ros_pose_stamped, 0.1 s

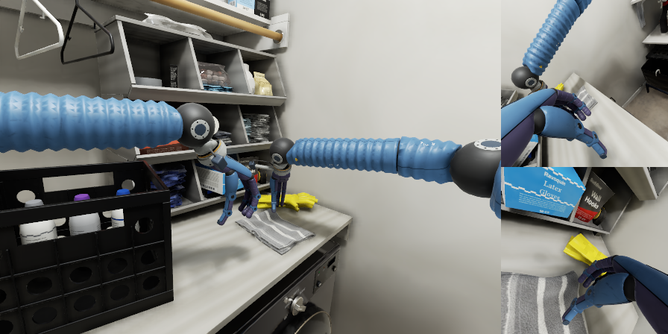R 904 84 67, -11 2 -99, 98 -14 -11, 58, tips 15 5 143, 23 78 142, 6 78 142, -11 79 138. L 581 211 172, 0 0 -100, -64 77 0, 58, tips 15 -5 144, 23 -78 142, 6 -78 142, -10 -79 138. Camera 26 175 432, 97 1 -24, 2 -100 5
right_pose: {position: {x: 0.9036, y: 0.0843, z: 0.0672}, orientation: {x: -0.754, y: -0.655, z: 0.035, w: 0.043}}
right_gripper: {position: 0.0578}
right_thumb: {thumb_x: 0.0151, thumb_y: 0.0052, thumb_z: 0.1435}
right_index: {index_x: 0.0230, index_y: 0.0779, index_z: 0.1421}
right_middle: {middle_x: 0.0059, middle_y: 0.0782, middle_z: 0.1420}
right_ring: {ring_x: -0.0109, ring_y: 0.0786, ring_z: 0.1378}
left_pose: {position: {x: 0.5813, y: 0.2106, z: 0.1724}, orientation: {x: -0.340, y: 0.940, z: 0.001, w: 0.001}}
left_gripper: {position: 0.0583}
left_thumb: {thumb_x: 0.0150, thumb_y: -0.0045, thumb_z: 0.1436}
left_index: {index_x: 0.0229, index_y: -0.0778, index_z: 0.1425}
left_middle: {middle_x: 0.0060, middle_y: -0.0778, middle_z: 0.1420}
left_ring: {ring_x: -0.0105, ring_y: -0.0786, ring_z: 0.1376}

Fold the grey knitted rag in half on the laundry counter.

right_pose: {position: {x: 0.8973, y: 0.0632, z: 0.0662}, orientation: {x: -0.842, y: -0.536, z: 0.029, w: 0.043}}
right_gripper: {position: 0.0580}
right_thumb: {thumb_x: 0.0149, thumb_y: 0.0046, thumb_z: 0.1431}
right_index: {index_x: 0.0228, index_y: 0.0781, index_z: 0.1426}
right_middle: {middle_x: 0.0059, middle_y: 0.0783, middle_z: 0.1420}
right_ring: {ring_x: -0.0109, ring_y: 0.0795, ring_z: 0.1379}
left_pose: {position: {x: 0.5812, y: 0.2106, z: 0.1725}, orientation: {x: -0.340, y: 0.940, z: 0.001, w: 0.001}}
left_gripper: {position: 0.0581}
left_thumb: {thumb_x: 0.0151, thumb_y: -0.0050, thumb_z: 0.1434}
left_index: {index_x: 0.0229, index_y: -0.0775, index_z: 0.1426}
left_middle: {middle_x: 0.0060, middle_y: -0.0779, middle_z: 0.1420}
left_ring: {ring_x: -0.0104, ring_y: -0.0790, ring_z: 0.1379}
